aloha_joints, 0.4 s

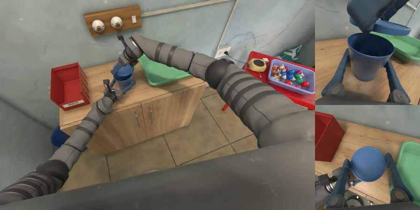R joints 66 12 -73 70 -147 67 3, 711 58 871, 48 36 -80, 60 -80 0, 117. L joints 23 16 -38 69 -122 4 -34, 711 66 763, 85 -48 -21, -49 -87 0, 104. Camera 88 -14 1413, 53 -11 -84, -20 -98 0
[0.406, 0.273, -0.655, 1.210, -2.133, 0.069, -0.592, 0.84, 1.144, 0.207, -1.279, 1.227, -2.563, 1.164, 0.046, 0.94]

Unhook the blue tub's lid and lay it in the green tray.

[0.406, 0.272, -0.654, 1.210, -2.133, 0.070, -0.592, 1.00, 1.124, 0.315, -1.254, 1.250, -2.572, 1.149, 0.081, 0.81]
